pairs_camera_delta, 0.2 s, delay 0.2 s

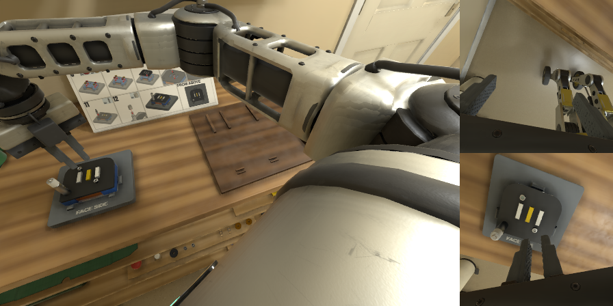R -317 12 387, 0 63 78, 60 -62 50, 15. L -434 220 86, 0 63 78, 77 -50 40, 110. Base. Head -44 51. Camera 429, 0 -63 -78

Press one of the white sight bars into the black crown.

R: position x=-6 y=+13 z=+43 rotation rx=+0.3 ry=+17.3 rz=+22.0 grip=-4 | L: position x=+0 y=+0 z=+0 | base forward=+0 left=+0 turn_left=+0.0 | head pan=+0.2 tilt=-0.1
